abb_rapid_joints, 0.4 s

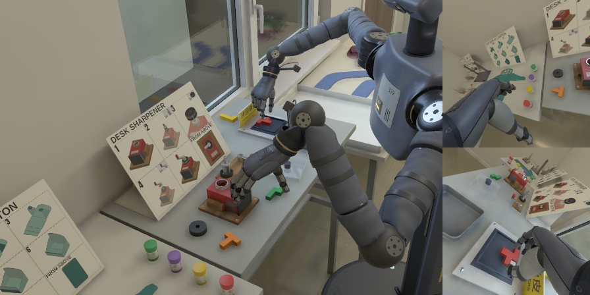R joints 94 98 -115 99 122 -49 -68, 387 -474 914, 0 0 -100, 64 77 0, 25, tips 15 19 124, 15 75 126, 6 43 74, -10 40 66, -21 39 59. L joints 52 40 -19 120 47 -114 36, 513 261 1130, 0 0 -100, -100 0 0, 96, tips 15 12 123, 21 -106 124, 4 -106 125, -13 -107 122, -28 -104 102. Torso joints 730. Base. Camera 615 1111 1832, -2 -83 -55, -99 8 -8
T_ROB_R: MoveAbsJ [94.3,98.3,-115.3,99.4,122.2,-48.9,-67.8], vmax, fine, tool0;
T_ROB_R: g_MoveTo 24.9;
T_ROB_R: Set_thumb [15.4,19.0,124.5];
T_ROB_R: Set_index [15.4,74.7,125.6];
T_ROB_R: Set_middle [6.3,43.1,74.2];
T_ROB_R: Set_ring [-10.2,40.3,65.9];
T_ROB_R: Set_little [-21.5,39.4,59.2];
T_ROB_L: MoveAbsJ [52.1,40.0,-18.5,119.9,47.5,-114.5,35.8], vmax, fine, tool0;
T_ROB_L: g_MoveTo 96.0;
T_ROB_L: Set_thumb [15.0,12.0,123.1];
T_ROB_L: Set_index [21.1,-105.7,124.2];
T_ROB_L: Set_middle [4.0,-106.2,125.3];
T_ROB_L: Set_ring [-12.6,-106.9,121.5];
T_ROB_L: Set_little [-28.2,-104.4,102.2];
Set_torso [729.8];
Set_base [0.0,0.0,0.0];

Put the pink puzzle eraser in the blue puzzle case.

T_ROB_R: MoveAbsJ [94.9,99.0,-112.7,100.3,120.9,-51.3,-65.5], vmax, fine, tool0;
T_ROB_R: g_MoveTo 29.1;
T_ROB_R: Set_thumb [15.4,16.0,124.5];
T_ROB_R: Set_index [15.4,77.7,125.6];
T_ROB_R: Set_middle [6.3,43.3,73.7];
T_ROB_R: Set_ring [-10.2,40.0,65.8];
T_ROB_R: Set_little [-21.5,38.8,59.7];
T_ROB_L: MoveAbsJ [52.0,40.1,-18.5,120.0,47.5,-114.5,35.8], vmax, fine, tool0;
